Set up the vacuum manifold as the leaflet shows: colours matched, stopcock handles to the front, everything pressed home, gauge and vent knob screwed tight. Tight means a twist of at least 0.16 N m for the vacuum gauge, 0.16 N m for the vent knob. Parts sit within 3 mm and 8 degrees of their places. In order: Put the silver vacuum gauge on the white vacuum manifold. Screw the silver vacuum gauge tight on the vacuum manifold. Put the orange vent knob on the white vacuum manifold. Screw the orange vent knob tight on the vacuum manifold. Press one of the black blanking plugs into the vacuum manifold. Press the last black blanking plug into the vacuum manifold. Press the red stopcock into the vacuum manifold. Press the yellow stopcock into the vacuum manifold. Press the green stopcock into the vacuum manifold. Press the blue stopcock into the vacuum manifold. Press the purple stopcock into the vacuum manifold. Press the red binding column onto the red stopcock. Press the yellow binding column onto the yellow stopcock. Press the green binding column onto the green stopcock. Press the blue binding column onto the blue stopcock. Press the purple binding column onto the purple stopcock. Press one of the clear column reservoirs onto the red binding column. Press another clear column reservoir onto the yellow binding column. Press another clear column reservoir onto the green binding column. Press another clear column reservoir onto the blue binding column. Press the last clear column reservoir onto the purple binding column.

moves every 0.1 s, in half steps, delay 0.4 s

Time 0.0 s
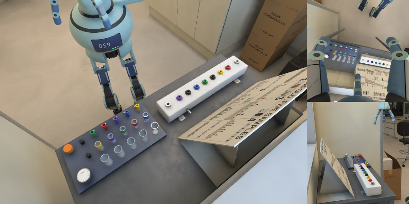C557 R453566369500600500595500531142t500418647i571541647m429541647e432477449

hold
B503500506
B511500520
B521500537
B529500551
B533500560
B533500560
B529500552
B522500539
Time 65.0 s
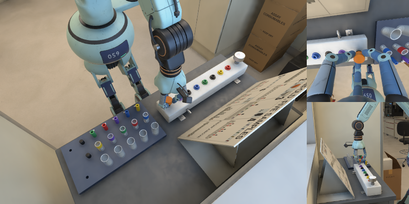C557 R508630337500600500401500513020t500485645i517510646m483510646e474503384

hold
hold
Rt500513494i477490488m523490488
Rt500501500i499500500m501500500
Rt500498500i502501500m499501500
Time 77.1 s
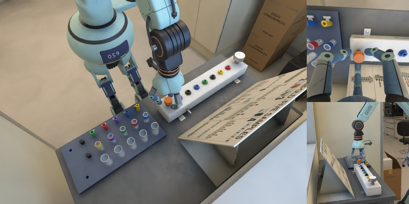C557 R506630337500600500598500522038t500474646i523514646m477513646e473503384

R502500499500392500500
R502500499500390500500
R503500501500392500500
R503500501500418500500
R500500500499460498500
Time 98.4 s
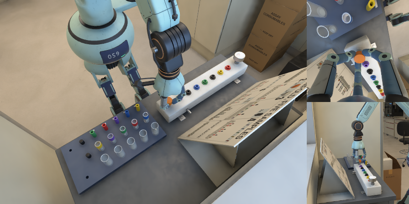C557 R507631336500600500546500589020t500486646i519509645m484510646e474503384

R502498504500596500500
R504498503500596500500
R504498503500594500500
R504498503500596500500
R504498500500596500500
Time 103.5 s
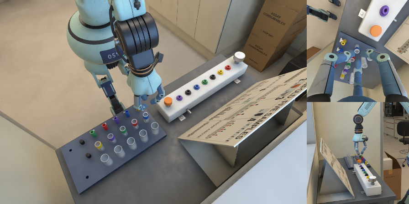C557 R488621330501600500553500415020t500481646i515509646m484509645e462497386

R430512472498464501500
R430512472498466501500
R430514472501466502500
R430516472501464502500
R433518473498464501500
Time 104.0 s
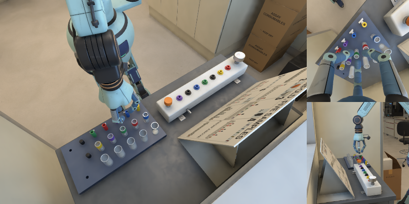C557 R469623322501600501578500438024t500480647i517510647m483510646e455498380

R434518474498466501500
R436518474498466501500
R442520477500466500500
R452520479500464500500
R460520482498466501500
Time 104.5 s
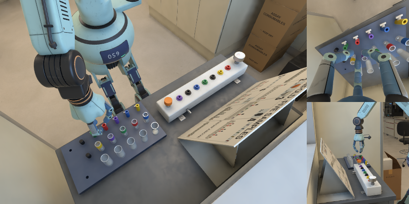C557 R449628314500600501595500467024t500480647i517510647m483510646e447502374

R467520487499476503500
R476520492499488503500
R487520495500494500500
R495516498
hold
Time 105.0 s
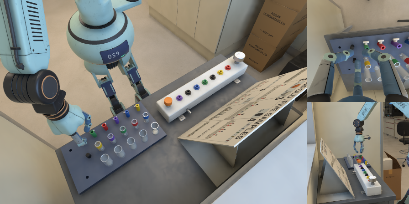C557 R434633308501600500600499500024t500480647i517510647m483510646e440508368

R500502500
hold
hold
hold
hold
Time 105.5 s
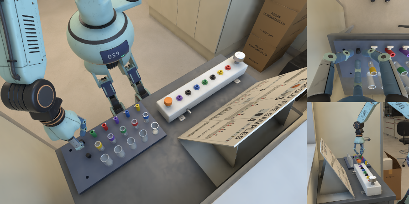C557 R431637307500600501600500507024t500480647i517510647m483510646e438511365

hold
R500514500
R501528502
R500530500
R500522500
R498514501
hold
R500500500
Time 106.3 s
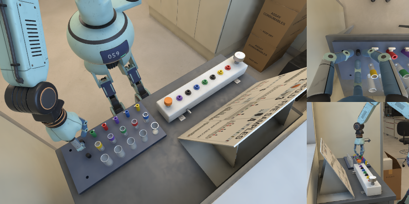C557 R431641307500600500600500507024t500480647i517510647m483510646e438513364

hold
Rt500505500i496497500m503498501
hold
Rt500505500i496497500m504498500
Rt500505500i495497500m505497500
Rt500505500i495497500m505498500
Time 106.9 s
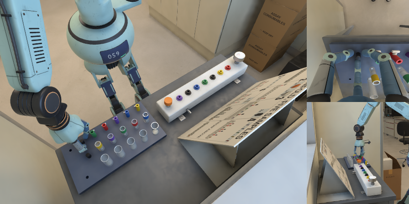C557 R431644307500600500600500507024t500480647i517510647m483510646e438515362

Rt500505500i495497500m505498500
Rt500503498i495497497m505497497
Rt500509494i487493491m513493491
Rt500515491i480488486m520488486
Rt500516491i478488485m521488486
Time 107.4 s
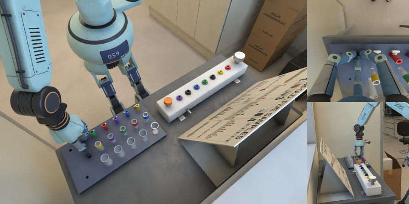C557 R431644307500600500600500507011t500487647i512507648m488507647e438515362

hold
hold
R500484500i479489486
R503466501
R514454506
R529448515
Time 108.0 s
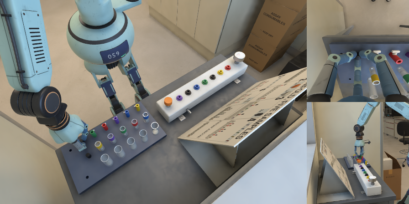C557 R431644307500600500600500507008t500488646i511506646m489506646e438515362

R550450525
R570454535
R583462542
R587470546
R590478547
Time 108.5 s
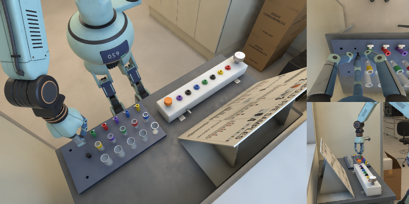C557 R434634308500600500600500507008t500488646i511506646m489506646e440508367

R592482546
R592486546
R593490548
R595490549
R594492547
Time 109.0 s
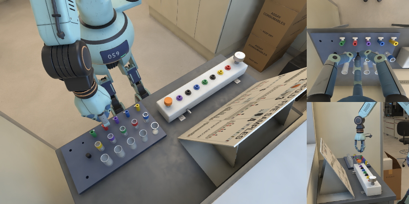C557 R457625320500600500600500507008t500488646i510506646m489506646e450498379

R596492546
R595494545
R594496546
R592498546
R594500547
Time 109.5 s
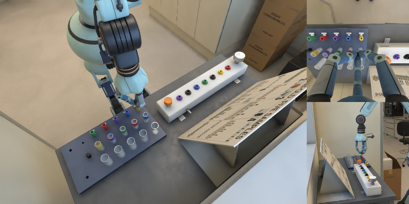C557 R483621333499600500600501506008t500488646i510506646m489506646e460495387

R594502547
R594504547
R594506547
R594506546
R594508546
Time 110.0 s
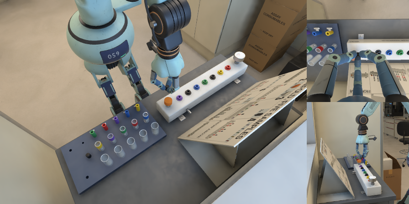C557 R509620346499600500600501507008t500488646i511506646m489506646e471495393

R586510545
R580514541
R566516535
R551518526
R532518515
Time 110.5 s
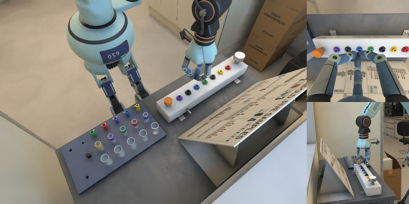C557 R535622359499600500600501506008t500488646i510506646m489506646e484501397

R517518507
R506512504
hold
hold
hold
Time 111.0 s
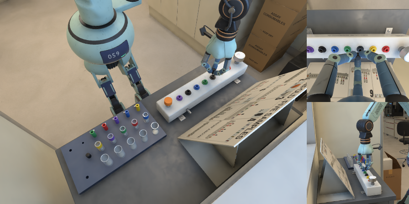C557 R551626367499600500600501506008t500488646i510506646m489506646e494507399

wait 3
R500502500
R503506501
R503508501
R501510502
R500512500
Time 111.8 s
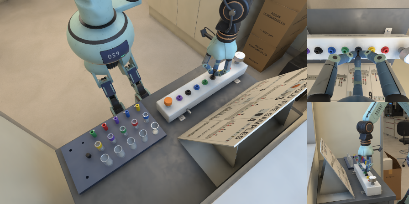C557 R552628367500600500600500507008t500488646i510506646m489506646e495508398

R500516500
R500520500
R502524499
R502522499
R500512500
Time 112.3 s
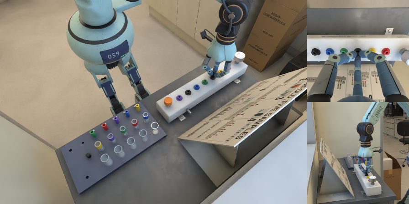C557 R552630368500600500600500507008t500489646i511506646m489506646e496509398

R500508500
R500504500
hold
R500504500
hold
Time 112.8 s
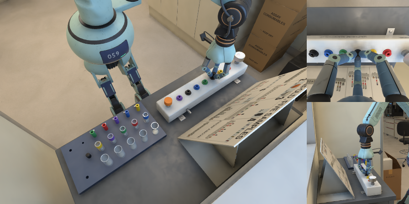C557 R552632368500600500600500507008t500488646i510505646m489506646e496510397

hold
R500502500t500508496i489494494m511494494
Rt500501500i499500500m501500500
R500502500t500498500i502501500m498501500
Rt500496500i503502500m497502500
Rt500494500i505503500m495503500
Rt500493500i505504500m495503500
Rt500496500i504503500m497502500
R500496500i502501500
R500482500
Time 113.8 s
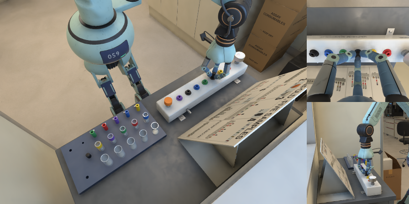C557 R552632368500600500600500507014t500485646i513507646m486507646e496510398

R499466498
R487456491500498500500
R471452481
R446458466500498500500
R425468452
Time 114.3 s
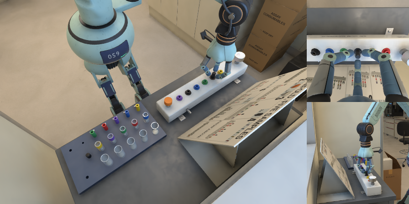C557 R552629368500600500600500507024t500480646i517510646m483509646e496509398

R415478446501498502500
R412484443
R411488441498498501500
R411490441498498501500
R410494444
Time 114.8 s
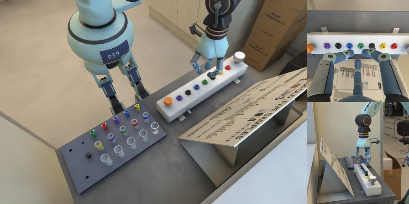C557 R539619359501600500600499508024t500480646i518510646m483509646e486501398

R409498442501498502500
R410500439
R409502442498498501500
R410504444498498501500
R411504441499498503500
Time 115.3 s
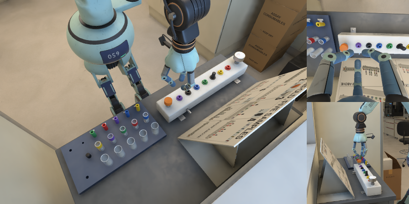C557 R514616343501600500600499510024t500480646i518510646m483509646e473496394

R411506441
R412508443498498501500
R412510443
R412514443
R412518443501498502500
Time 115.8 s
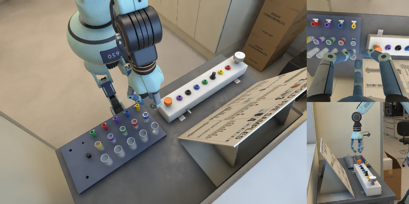C557 R489617327500600500599500512024t500480646i518510646m483509646e463496387

R411520441
R411524441498498501500
R415528444
R424534450498498501500
R436540456
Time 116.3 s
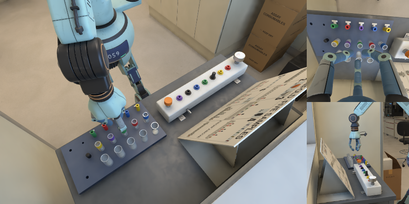C557 R464620311500600501599500514024t500480646i518510646m483509646e454501377

R452544466
R466544476
R480538487
R494528496
R498516501
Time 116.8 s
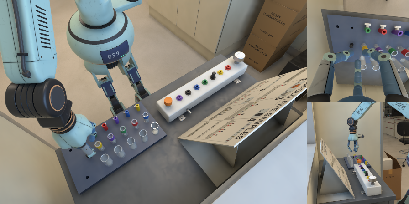C557 R443630297500600501599499515024t500480646i518510646m483509646e444511365

R500504500
hold
hold
hold
hold
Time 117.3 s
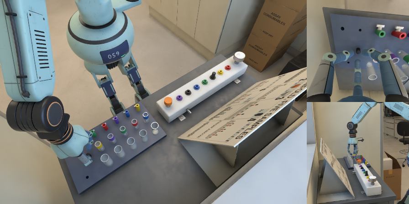C557 R439637294500600500599500515024t500480646i518510646m483509646e442518360

hold
R500514500
R501528502
R501530502500498500500
R500524500
R500514500
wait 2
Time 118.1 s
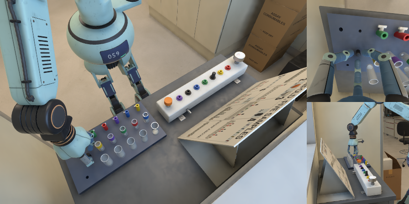C557 R439641295500600500599500515024t500480646i518510646m483509646e442519359

Rt500504500i496498500m504498500
hold
Rt500504500i496498500
Rt500504500i496498500m504498500
Rt500504500i496498500m504498500
Rt500504500i496498500m504498500
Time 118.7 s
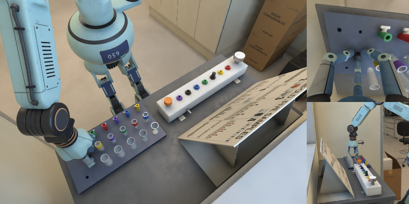C557 R439644295500600500599500516020t500482646i516509647m484509646e442521358

Rt500499500i499499499m501500499
Rt500506497i491495495m508495495
Rt500512493i484491489m516491489
Rt500517491i479488486m520488487
hold
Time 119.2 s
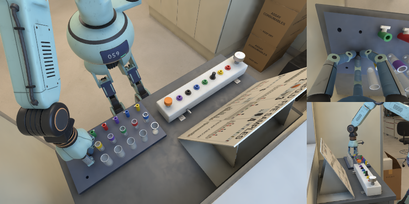C557 R439644295500600500599500516011t500486647i512507647m488507647e442521358

R500498500t500515492i481489487
R500484500
R500468500
R501450502
R507438505
R528436517
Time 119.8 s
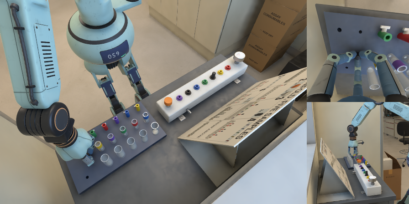C557 R439643295500600500599500516008t500488646i510506646m490506645e442521358

R552440533
R568446544
R578458551
R585468554
R585474556
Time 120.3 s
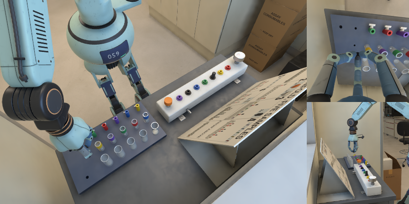C557 R443628297500600499599500516008t500488646i510506646m490506645e443512364

R586480554
R589486554
R590490556
R586492554
R587496555
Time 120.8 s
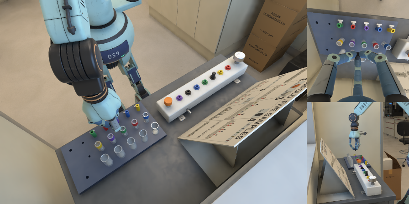C557 R466618312500600499599501516008t500488646i510506646m490506645e453501377

R587498555
R588502557
R587506555
R589512554
R586516554
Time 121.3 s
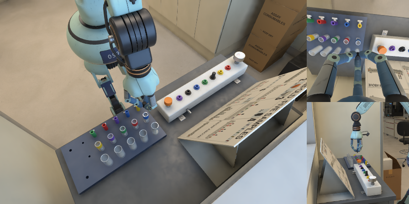C557 R490616327499600499599501516008t500488646i510506645m490506645e462496386

R580520550
R568524544
R553528536
R540530527
R525530515
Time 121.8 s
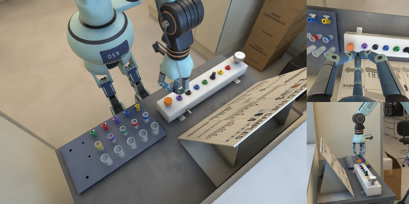C557 R515619342499600500599501516008t500488646i510506645m490506645e472497391

R512524505
R503514501
R500504500
hold
hold
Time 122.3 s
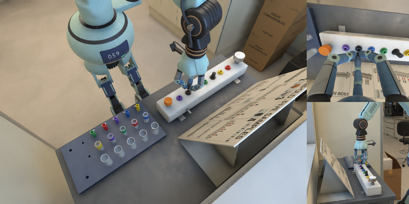C557 R526627350500600500599500516008t500488646i510506645m490506645e481502392

hold
hold
Rt500516491i482489488m518488488
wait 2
R500504500
R501506502
R501508502
R500510500
R500514500
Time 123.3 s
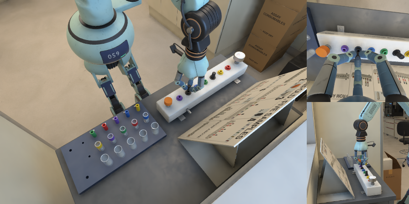C557 R526628350500600500599500516008t500488646i510506646m490506645e482503391

R500518500
R500520500
R500524500
R500522500
R500514500t500514492i480489487m519489487
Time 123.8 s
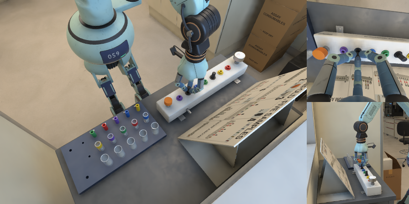C557 R527630350500600500599500516008t500488645i510506645m490506645e483504390

R500510500
R500504500
hold
hold
R500502500t500511494i485492491m515492491
Rt500504498i495497497m505497497
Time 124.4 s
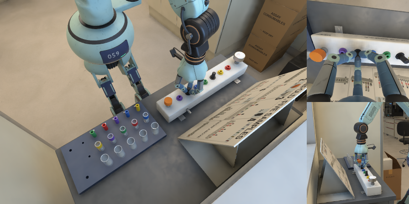C557 R527632350500600500599500516008t500488645i510506645m490506645e484505389

Rt500499500i501500500m499500500
Rt500497500i502502500m497501500
Rt500496500i503502500m497502500
hold
R500498500t500499500
R500484500t500499501i503502501m497502501
R497470499t500498501
R487458495
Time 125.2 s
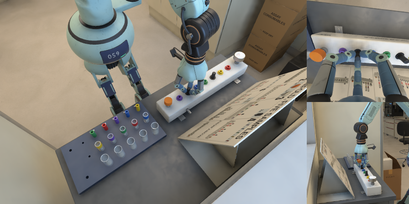C557 R527632350500600500599500516014t500484645i513507646m487507645e483505389

R472452489500498500500i502501500m498501500
R449456478t500499500i501501500m499501500
R428464471501498502500
R416476465501496502500
R409490464
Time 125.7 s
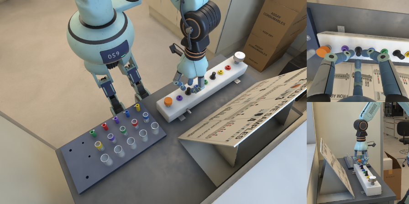C557 R525626350500600500599500516021t500481646i516509646m484509646e481502391

R406498463500498500500
R408502463500498500500
R409510464499496503500
R410514462
R408518463501498502500
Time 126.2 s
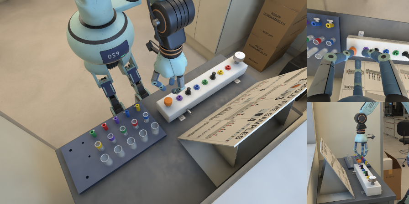C557 R506618342500600500598500519023t500480646i517510646m483510646e469495392

R409520464500498500500
R409522464498498501500
R412526465499498503500
R420528468499496503500
R428528471
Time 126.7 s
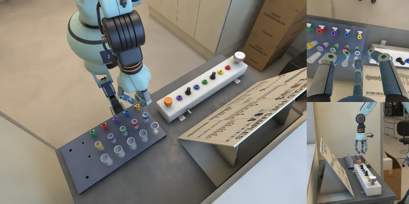C557 R480621331500600501598500521023t500480646i517510646m483510646e459495387

R442530477
R456528484
R474524488500498500500
R488522493
R495512498
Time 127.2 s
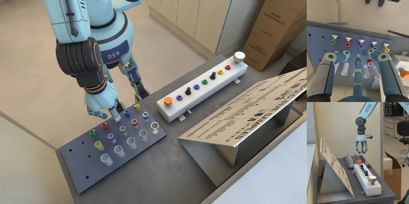C557 R457628322500600500597500524023t500480646i517510646m483510646e451499378

R498504501
hold
hold
hold
hold
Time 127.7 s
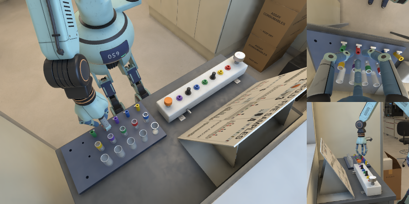C557 R450634320500600500597500525023t500480646i517510646m483510646e448503373

hold
R502516499
R502530499
R500532500
R500524500
R500512500
hold
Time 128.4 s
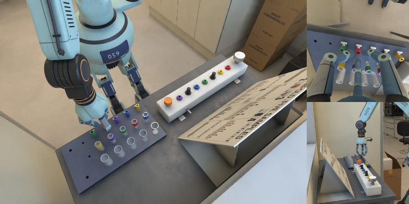C557 R450635320500600500597500525023t500480646i517510646m483510646e448504373

hold
Rt500504500i496498500m503498500
hold
Rt500504500i496498500m503498500
Rt500504500i496497500m504498500
Rt500504500i496497500m503498500
